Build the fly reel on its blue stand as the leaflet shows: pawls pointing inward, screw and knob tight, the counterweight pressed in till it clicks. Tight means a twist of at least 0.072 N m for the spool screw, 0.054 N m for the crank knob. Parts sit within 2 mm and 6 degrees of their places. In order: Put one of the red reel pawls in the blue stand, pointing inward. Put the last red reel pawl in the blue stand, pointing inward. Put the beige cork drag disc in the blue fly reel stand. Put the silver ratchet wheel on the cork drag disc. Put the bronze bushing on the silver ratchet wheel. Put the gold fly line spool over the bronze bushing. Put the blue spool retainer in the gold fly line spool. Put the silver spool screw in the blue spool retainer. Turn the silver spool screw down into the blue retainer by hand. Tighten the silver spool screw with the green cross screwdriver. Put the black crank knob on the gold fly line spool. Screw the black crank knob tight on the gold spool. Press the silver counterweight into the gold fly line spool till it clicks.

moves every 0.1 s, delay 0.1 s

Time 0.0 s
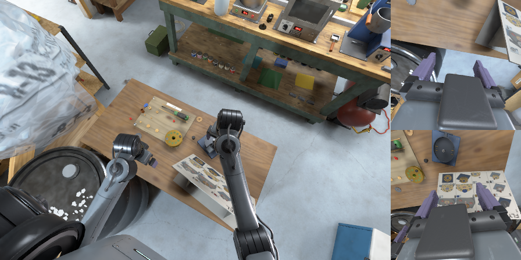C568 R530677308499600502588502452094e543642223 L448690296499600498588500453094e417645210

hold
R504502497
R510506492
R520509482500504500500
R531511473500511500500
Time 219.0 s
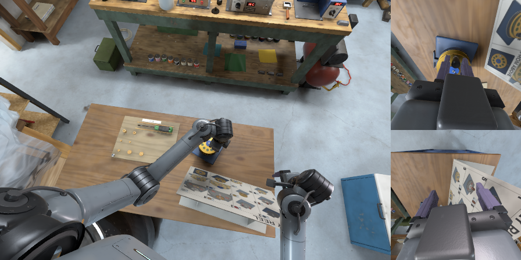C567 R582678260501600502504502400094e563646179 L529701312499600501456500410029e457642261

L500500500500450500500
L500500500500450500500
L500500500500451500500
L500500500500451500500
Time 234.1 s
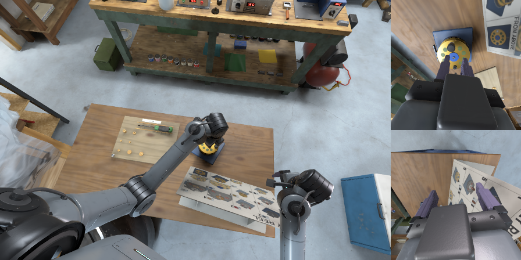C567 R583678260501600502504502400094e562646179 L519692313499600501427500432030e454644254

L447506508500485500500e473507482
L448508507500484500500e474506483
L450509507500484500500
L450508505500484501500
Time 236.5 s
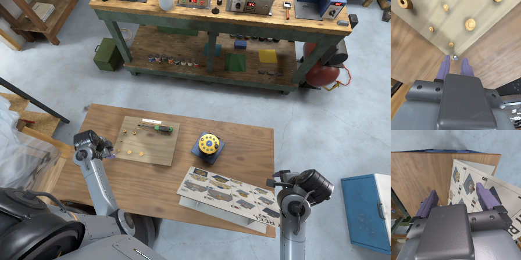C567 R582678260501600502504502400094e563646179 L394713307499600499542500409030e439648230

L499505500
hold
L500500500
hold
hold
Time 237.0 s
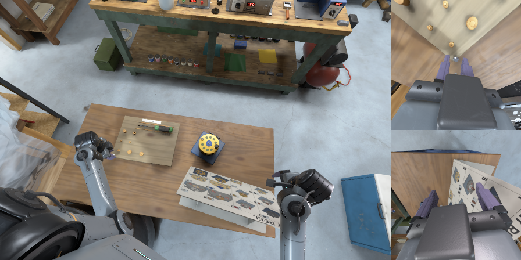C567 R582678260501600502504502400094e563646179 L394715307499600499543500410030e438648230

hold
L500501500500497500500
L500502500500493500500
L501502500500490500500
L501502499500489500500
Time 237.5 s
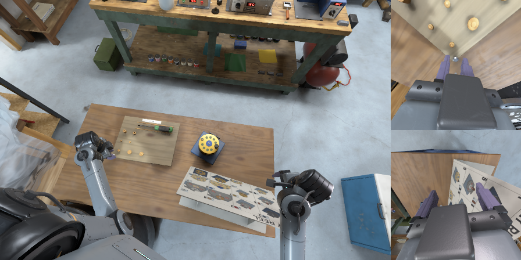C567 R582678260501600502504502400094e563646179 L394716307499600499547500412030e438648230

L500503499500491500500
L500503499
L500504500
L500505500
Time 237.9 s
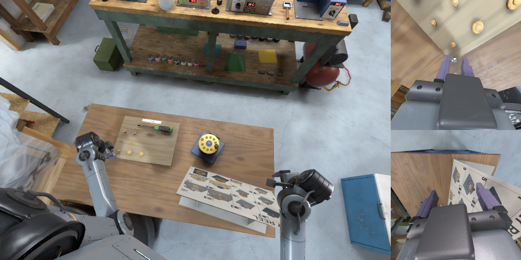C567 R582678260501600502504502400094e563646179 L394717307499600499558500418030e438648229

L500504500
L500504501
hold
hold
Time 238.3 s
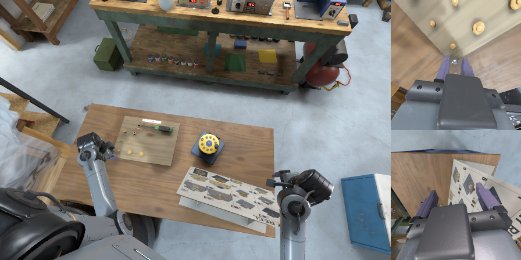C567 R582678260501600502504502400094e563646179 L394719307499600499558500418030e438648229

L500500500
hold
L500500500500500500470
hold
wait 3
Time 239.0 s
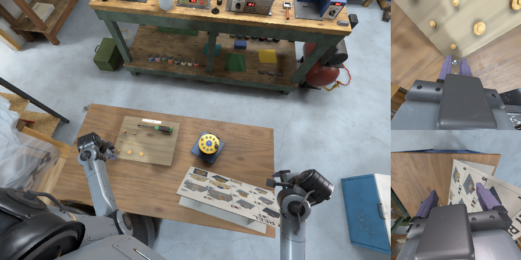C567 R582678260501600502504502400094e563646179 L394719307499600499558500418016e438648230

hold
hold
L501495500
L502487501
L511480508
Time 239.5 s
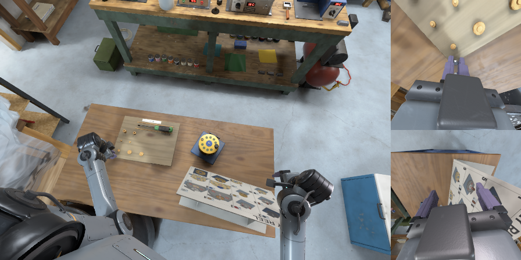C567 R582678260501600502504502400094e563646179 L394718307499600499558500418014e438648229

L525477517
L536481523
L541486526
L544490525500499500500
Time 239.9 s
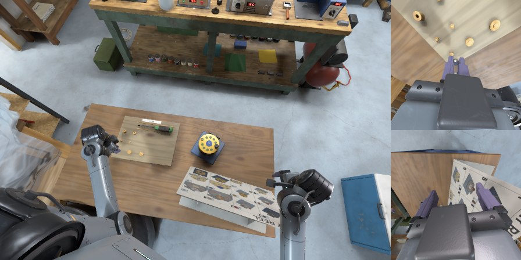C567 R582678260501600502504502400094e563646179 L404709314499600499558500418014e437648229

L547492523
L549494519
L551493518
L551492516
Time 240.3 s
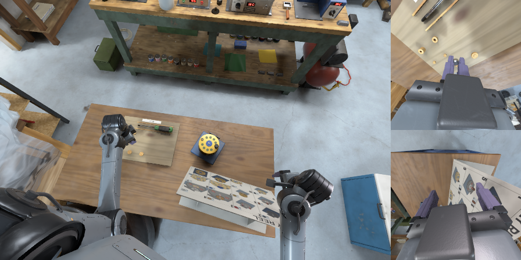C567 R582678260501600502504501400094e563646179 L424706324498600499559500419014e433648232

L552492514500499499500
L553492511
L553491508
L552491506
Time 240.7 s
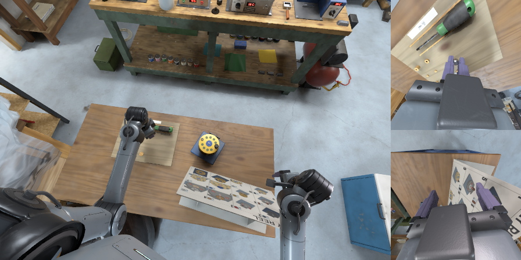C567 R582678260501600502504502400094e563646179 L448702330498600499559500419014e432649239

L552492503500499500500
L553492501
L552491499
L552491497500500499500
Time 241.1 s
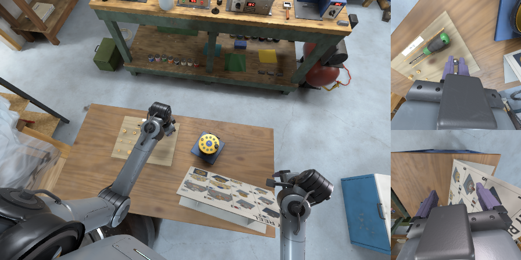C567 R582678260501600502504501400094e563646179 L471698331498600499560501420014e434648247

L553492494500499499500
L553494491
L552495488
L545497489
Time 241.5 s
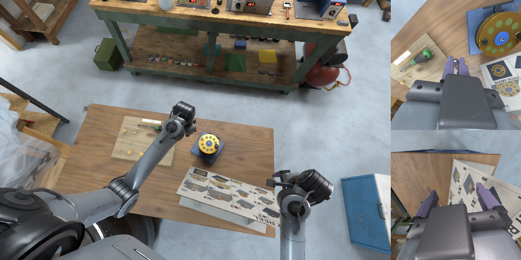C567 R582678260501600502504501400094e563646179 L494695329498600499561500421014e440647254

L535501491
L522505494
L511508496
L504507498
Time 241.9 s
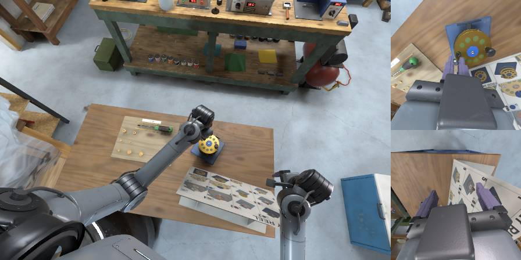C567 R582678260501600502504502400094e563646179 L510695325498600499561500421014e447645257

L501505500
L500503500
hold
hold
